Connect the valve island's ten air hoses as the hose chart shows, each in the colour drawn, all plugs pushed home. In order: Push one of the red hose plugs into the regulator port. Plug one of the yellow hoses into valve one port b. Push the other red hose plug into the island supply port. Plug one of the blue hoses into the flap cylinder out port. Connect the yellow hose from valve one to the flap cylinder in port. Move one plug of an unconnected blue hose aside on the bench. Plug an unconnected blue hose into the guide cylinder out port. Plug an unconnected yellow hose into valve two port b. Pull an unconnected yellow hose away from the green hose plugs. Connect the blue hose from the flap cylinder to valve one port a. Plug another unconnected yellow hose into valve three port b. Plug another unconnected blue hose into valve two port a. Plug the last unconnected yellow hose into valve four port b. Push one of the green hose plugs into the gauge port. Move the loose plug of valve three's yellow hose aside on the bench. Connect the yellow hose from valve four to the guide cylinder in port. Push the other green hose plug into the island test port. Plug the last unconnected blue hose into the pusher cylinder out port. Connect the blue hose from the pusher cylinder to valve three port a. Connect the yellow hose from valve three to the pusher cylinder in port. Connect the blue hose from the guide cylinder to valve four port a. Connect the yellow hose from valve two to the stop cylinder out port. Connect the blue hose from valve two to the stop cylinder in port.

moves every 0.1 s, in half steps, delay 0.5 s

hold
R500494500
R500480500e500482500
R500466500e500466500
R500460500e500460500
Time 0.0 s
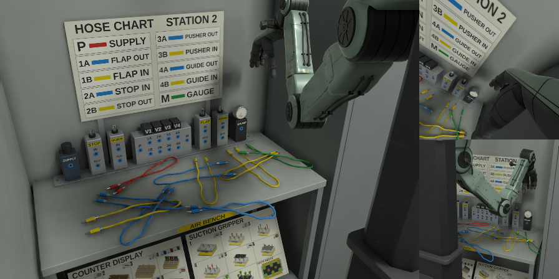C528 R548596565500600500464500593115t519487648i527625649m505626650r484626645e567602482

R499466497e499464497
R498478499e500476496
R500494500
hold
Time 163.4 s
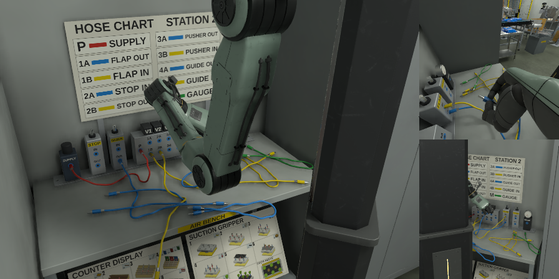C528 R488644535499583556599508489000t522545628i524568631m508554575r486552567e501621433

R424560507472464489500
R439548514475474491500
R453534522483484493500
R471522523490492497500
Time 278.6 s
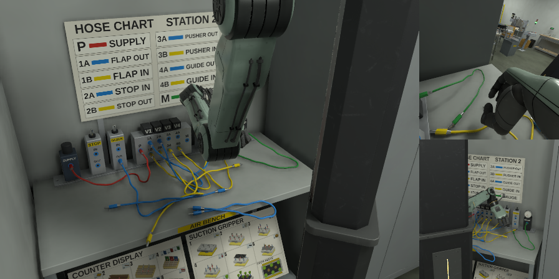C528 R523666545521592532582501443006t522538629i524574631m508553589r486548579e504613458

hold
hold
R511512513496500516500
R521526524492502530500
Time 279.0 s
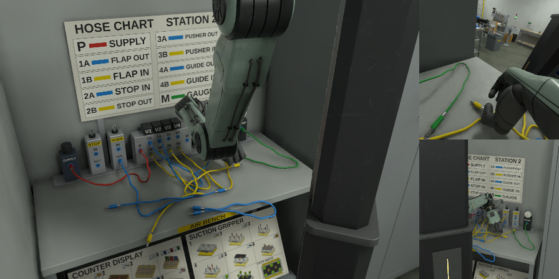C528 R521676539526592529574500433006t522538629i524574631m508553589r486548579e503613458

R525532526494502531500
R523534520494500527500
R513528510497498517500
R502518504
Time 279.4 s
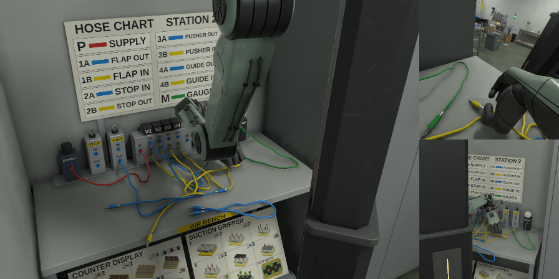C528 R521677539521594527574503433006t522538629i524574631m508553589r486548579e504612459

R498508499
R498502499
Rt500502500i500498500
Rt500505500i501495500
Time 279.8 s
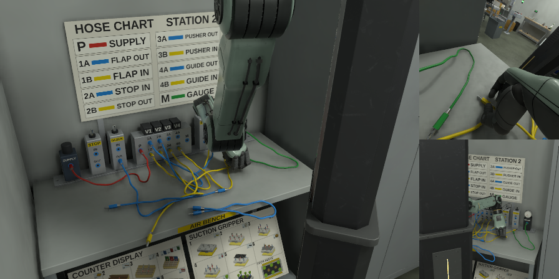C528 R525684543503597523572514432006t522538629i524574631m508553589r486548579e509610464

R500500500t500505500
Rt500504500i501495500
R500500500t500498500i500499500
Rt501508495i501491495m500500498r500500498
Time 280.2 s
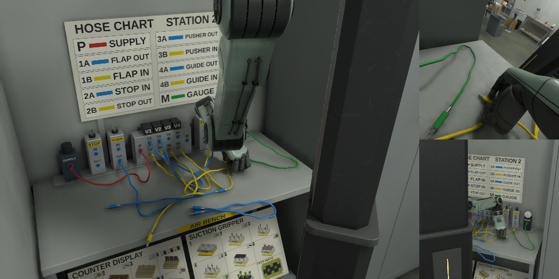C528 R525686543503597523572514432005t522539629i524574631m508553589r486548579e509610464

Rt503518489i504482489m500500496r500500496
Rt504526484i505477484
Rt504524485i505479485m500500496r500500496
Rt503522487i504480488m500500496r500500497
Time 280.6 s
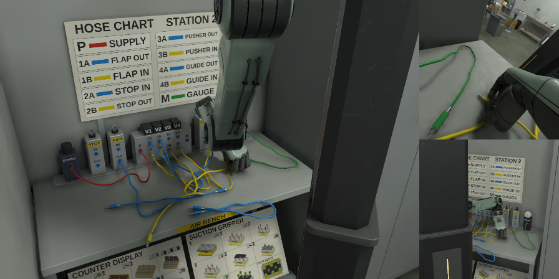C528 R525686543503597523572514432000t522542629i525570631m508553589r486548579e509610464

Rt502518490i503484491m500500496r500500497
Rt501514492i502488494m500500496r500501497
Rm500500496r500501497
Rm500500496r500501497
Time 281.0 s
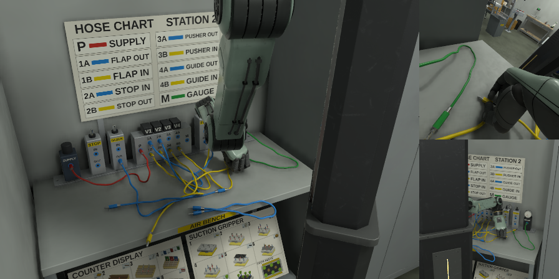C528 R525686543503597523572514432000t522543629i525568630m508553585r486548575e509610464

hold
Rt502513493m500501497r500501498
R503494499
R509486496
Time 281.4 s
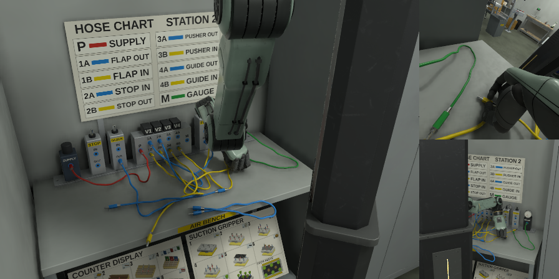C528 R525686543503597523572514432000t522543629i524568631m508553579r486549571e509610464

R529476486498502499500r500501499
R551470476498504499500
R575472465496508495500t503515491i503487492
R595478455493512492500t503518490i503485491
